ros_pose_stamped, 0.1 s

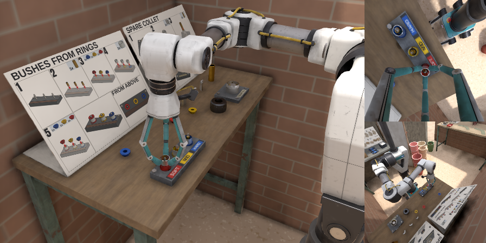R 427 129 51, 0 0 -100, -57 82 0, 21, tips 0 -17 199, 14 9 200, -15 9 200. Base. Camera 16 610 573, 50 -68 -54, -80 -60 0
pose: {position: {x: 0.4273, y: 0.1289, z: 0.0512}, orientation: {x: 0.301, y: -0.954, z: 0.001, w: 0.001}}
gripper: {position: 0.0215}
thumb: {thumb_x: 0.0000, thumb_y: -0.0172, thumb_z: 0.1988}
index: {index_x: 0.0138, index_y: 0.0094, index_z: 0.2000}
middle: {middle_x: -0.0153, middle_y: 0.0085, middle_z: 0.2001}
base: {forward: 0.0000, left: 0.0000, turn_left: 0.000}

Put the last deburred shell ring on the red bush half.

pose: {position: {x: 0.4269, y: 0.1281, z: 0.0483}, orientation: {x: 0.301, y: -0.954, z: 0.001, w: 0.000}}
gripper: {position: 0.0066}
thumb: {thumb_x: 0.0000, thumb_y: -0.0145, thumb_z: 0.1980}
index: {index_x: 0.0068, index_y: 0.0075, index_z: 0.1980}
middle: {middle_x: -0.0077, middle_y: 0.0060, middle_z: 0.1980}
base: {forward: 0.0000, left: 0.0001, turn_left: 0.000}
